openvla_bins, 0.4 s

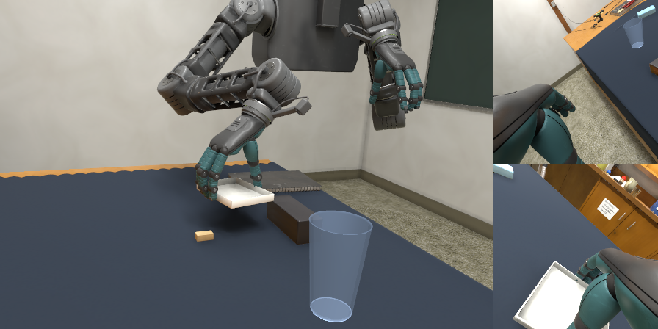R -26 46 775, -5 97 25, -81 11 -58, 91, tips 15 -12 123, 21 94 125, 4 95 125, -13 95 122. L 333 -147 965, -4 97 25, -36 -25 90, 96, tips 15 12 123, 21 -106 124, 4 -106 125, -13 -107 122. Base. Camera 316, 4 -97 -25

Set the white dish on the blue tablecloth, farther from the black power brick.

128 128 128 128 128 128 204 128 128 128 128 128 128 128 128 128 128 128 128 128 128 128 128 128 128 255 128 128 128 128 128 128 128 128 128 128 128 128 198 127 128
